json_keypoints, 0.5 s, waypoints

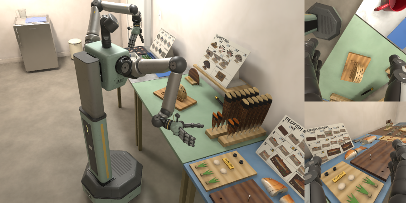R 82 -787 263, 35 -94 0, -94 -35 0, 126, tips 0 -75 145, 23 74 147, 0 74 147, -23 74 147. L 482 200 403, -1 0 -100, 99 16 -1, 126, tips 0 76 145, 23 -74 147, 0 -74 147, -23 -74 147. Base. Camera -786 -1361 1120, 57 61 -54, 74 -68 1
{"right": {"points": [40.2, -674.8, 262.6, 150.3, -762.2, 262.4, 13.2, -812.7, 262.6], "thumb": [0.0, -75.4, 145.0], "index": [23.0, 73.8, 146.7], "middle": [0.0, 73.8, 146.7], "ring": [-23.0, 73.8, 146.7]}, "left": {"points": [482.9, 200.5, 523.0, 554.1, 211.8, 402.5, 409.9, 188.5, 403.6], "thumb": [0.0, 75.8, 144.9], "index": [23.0, -74.1, 146.5], "middle": [0.0, -74.1, 146.5], "ring": [-23.0, -74.1, 146.5]}, "base": [0.0, 0.0, 0.000]}

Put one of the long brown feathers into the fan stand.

{"right": {"points": [36.6, -675.4, 262.4, 146.6, -762.8, 262.4, 9.5, -813.2, 262.2], "thumb": [0.0, -75.3, 145.1], "index": [23.0, 73.6, 146.8], "middle": [0.0, 73.6, 146.8], "ring": [-23.0, 73.6, 146.8]}, "left": {"points": [478.4, 200.0, 524.9, 550.0, 211.2, 404.6, 405.8, 188.0, 405.2]}, "base": [-69.5, -28.1, 0.184]}
